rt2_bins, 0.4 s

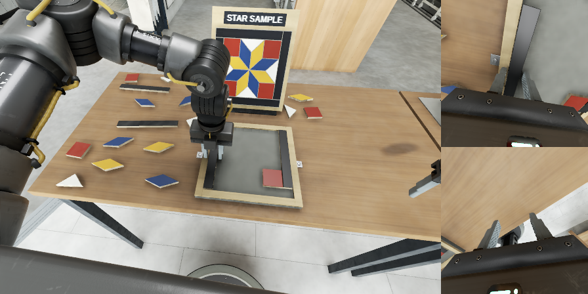R 380 -450 86, 0 1 -100, -39 -92 0, 62. L 475 82 33, 0 0 -100, 2 -100 0, 34. Base. Head 8 52. Camera 125 10 523, 61 9 -79, 14 -99 0

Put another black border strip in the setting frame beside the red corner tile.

0 128 128 128 128 128 128 111 128 129 149 128 128 132 176 128 128 128 128 128
